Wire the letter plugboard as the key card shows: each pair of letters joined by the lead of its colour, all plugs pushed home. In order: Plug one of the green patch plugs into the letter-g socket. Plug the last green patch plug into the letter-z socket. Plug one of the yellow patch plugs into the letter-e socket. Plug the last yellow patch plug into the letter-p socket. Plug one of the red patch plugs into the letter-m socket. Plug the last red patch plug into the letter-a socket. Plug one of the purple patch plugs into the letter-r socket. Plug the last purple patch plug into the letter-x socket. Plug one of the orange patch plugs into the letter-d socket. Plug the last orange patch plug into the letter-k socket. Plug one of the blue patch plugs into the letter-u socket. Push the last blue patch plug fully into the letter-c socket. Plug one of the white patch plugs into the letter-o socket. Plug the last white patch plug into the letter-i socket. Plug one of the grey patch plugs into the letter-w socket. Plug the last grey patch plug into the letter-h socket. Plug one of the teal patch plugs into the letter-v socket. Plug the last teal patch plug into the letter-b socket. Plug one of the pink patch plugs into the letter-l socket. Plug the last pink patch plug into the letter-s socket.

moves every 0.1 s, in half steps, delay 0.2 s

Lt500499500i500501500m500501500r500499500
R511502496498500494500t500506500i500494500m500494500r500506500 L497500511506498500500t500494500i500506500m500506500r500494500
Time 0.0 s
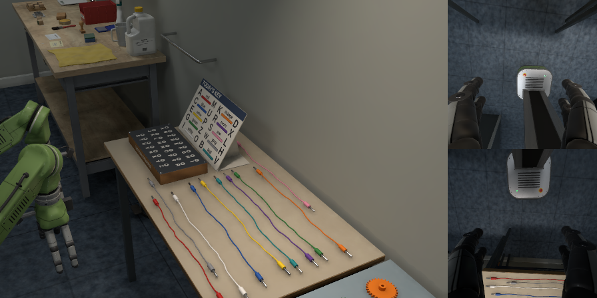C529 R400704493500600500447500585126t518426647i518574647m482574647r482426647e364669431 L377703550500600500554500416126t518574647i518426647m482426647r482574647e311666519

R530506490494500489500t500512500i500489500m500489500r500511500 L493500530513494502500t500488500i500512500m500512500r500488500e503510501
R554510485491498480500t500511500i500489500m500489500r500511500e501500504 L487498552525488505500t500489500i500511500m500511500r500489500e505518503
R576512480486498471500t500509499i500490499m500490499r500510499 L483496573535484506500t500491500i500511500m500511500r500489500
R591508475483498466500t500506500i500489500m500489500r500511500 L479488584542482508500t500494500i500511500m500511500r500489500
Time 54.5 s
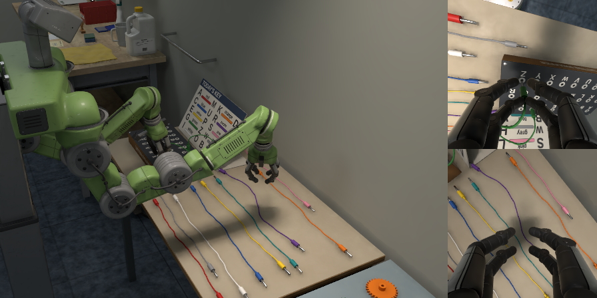C529 R536718602505595530599500484021t518482647i518519647m482518647r482482647e466686555 L445730661513597523440489579013t518515646i518486648m482497646r482513648e374707623

L497506499
hold
hold
hold
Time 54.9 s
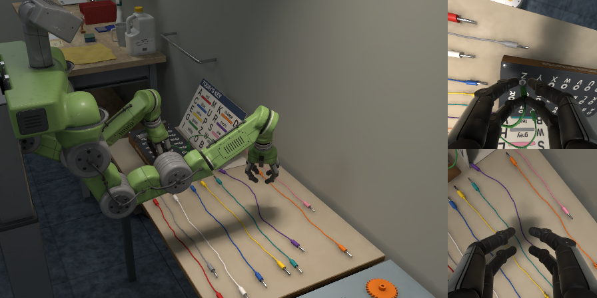C529 R536718602505595530599500484021t518482647i518519647m482518647r482482647e466686555 L445731661513597523440489579013t518515646i518486648m482497646r482513648e374709623

hold
hold
L497512499
L497524499
L498530501
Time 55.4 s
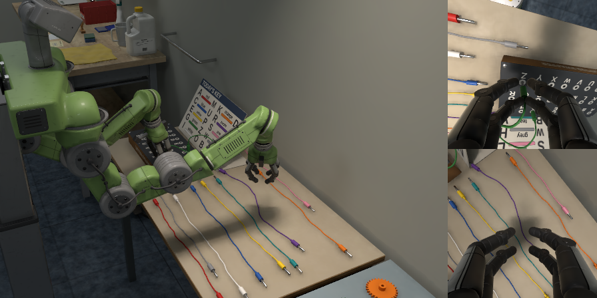C529 R536718602505595530599500484021t518482647i518519647m482518647r482482647e466686555 L445732661513597523440489579013t518515646i518486648m482497646r482513648e374709623

L500532500
L498532501i500498499m500509496
L501532502
L501524502
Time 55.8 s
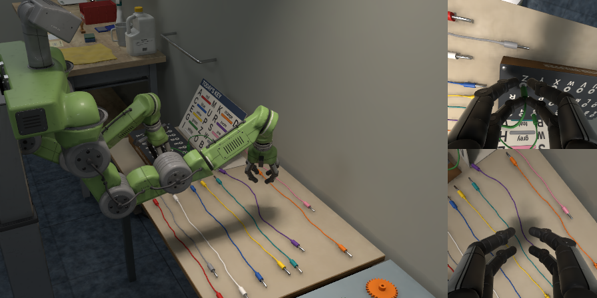C529 R535718602505595530599500484021t518482647i518519647m482518647r482482647e466686555 L445737661514596523440489579013t518515646i518486648m482498646r482514647e373712622

L498520501i500500499
Lr500489496
L498518501m500506498
L496506501
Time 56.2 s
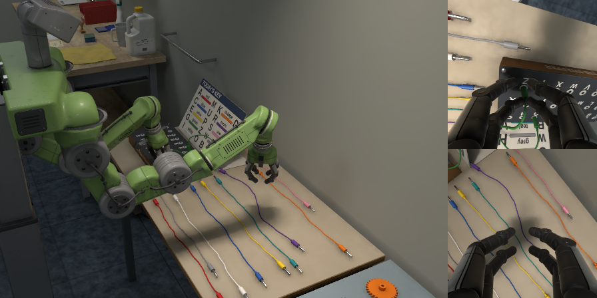C529 R535718602505595530599500484021t518482647i518519647m482518647r482482647e466686555 L445737661515596524440489579014t518515646i518485647m482498645r482515648e373713622

L494494500
L496494499
L497496499m500507497r500489496
hold
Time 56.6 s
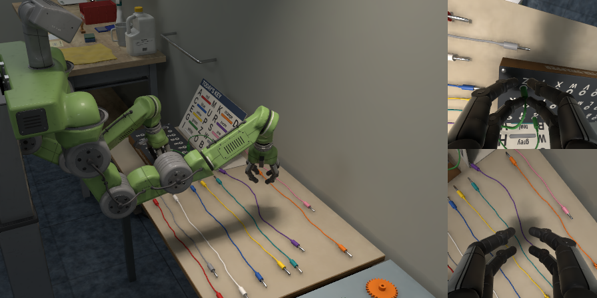C529 R536718602505595530599500484021t518482647i518519647m482518647r482482647e466686555 L445737661513596523440489579013t518515646i518485647m482497646r482514648e373712622

Lm500508496
hold
hold
hold
L497496499
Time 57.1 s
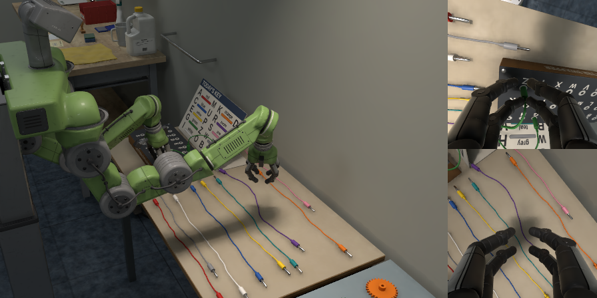C529 R536718602505595530599500484021t518482647i518519647m482518647r482482647e466686555 L445737661513597523440489579013t518515646i518485647m482497646r482514647e373712622

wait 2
R494500502 L500492500500498500500t500501500i500499500m500488501r500501499
R491502505502498499500 L500486500t500504500i500496500m500480501r500505499
R483504512504496499500 L501474502501494496500m500479500r500506499
R474508519506494498500 L502468508501488496500m500491500r500504500
R457516530512486498500 L517460522502474493500m500500501r500501500
